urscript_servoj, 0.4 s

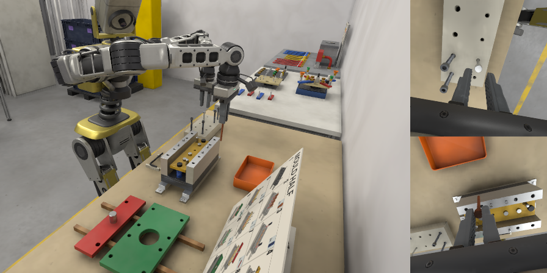R joints 108 9 -102 61 -70 91 47, 530 -37 1079, -1 0 -100, 7 -100 0, 12. L joints 120 77 -125 136 -88 82 148, 298 280 974, -2 0 -100, -100 -3 2, 23. Torso joints 439. Base. Camera 832 -778 1436, -39 79 -47, 88 47 6
servoj([1.8773, 0.1523, -1.7786, 1.0672, -1.2213, 1.5841, 0.8172]) # right
rq_move(227) # right
servoj([2.0930, 1.3368, -2.1746, 2.3663, -1.5387, 1.4332, 2.5892]) # left
rq_move(203) # left
set_torso([0.439])
set_base([0.000, 0.000, 0.0000])

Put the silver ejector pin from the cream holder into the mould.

servoj([1.7559, 0.1213, -1.7859, 0.9851, -1.4167, 1.2347, 0.3886]) # right
rq_move(240) # right
servoj([1.9720, 1.3360, -2.1412, 2.3579, -1.6160, 1.3892, 2.5982]) # left
set_torso([0.440])
